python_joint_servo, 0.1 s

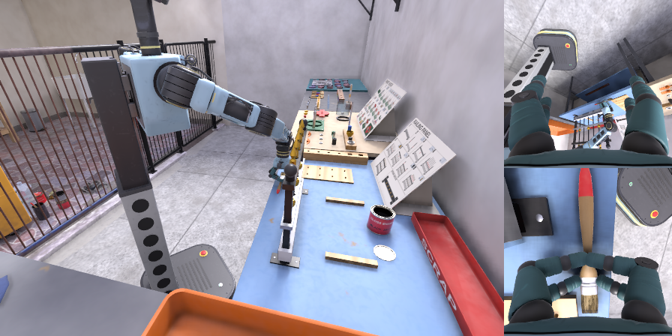R joints 62 10 -100 46 78 -69 -91, 504 -125 -3, -11 -10 -99, -68 74 0, 0, tips 19 -6 106, 19 4 104, -19 18 108, -19 -16 108. L joints 53 107 -60 107 -59 81 1, 340 439 304, 1 -38 -92, 100 3 0, 112, tips 18 66 131, 19 -66 131, -19 -66 131, -19 66 131. Torso joints 756. Base. Camera -113 -924 618, 44 77 -47, 86 -51 -3
right.servo_j([1.081, 0.172, -1.749, 0.796, 1.370, -1.201, -1.590])
right.gripper.move(0.000)
right.move_thumb(0.019, -0.006, 0.106)
right.move_index(0.019, 0.004, 0.104)
right.move_middle(-0.019, 0.018, 0.108)
right.move_ring(-0.019, -0.016, 0.108)
left.servo_j([0.931, 1.867, -1.051, 1.870, -1.038, 1.410, 0.012])
left.gripper.move(0.112)
left.move_thumb(0.018, 0.066, 0.131)
left.move_index(0.019, -0.066, 0.131)
left.move_middle(-0.019, -0.066, 0.131)
left.move_ring(-0.019, 0.066, 0.131)
torso.move(0.756)
base.move(0.000, 0.000, 0.000)

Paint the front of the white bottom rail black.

right.servo_j([1.082, 0.173, -1.749, 0.798, 1.369, -1.201, -1.589])
right.move_thumb(0.019, 0.001, 0.100)
right.move_index(0.019, -0.004, 0.097)
right.move_middle(-0.019, 0.000, 0.095)
right.move_ring(-0.019, 0.000, 0.095)
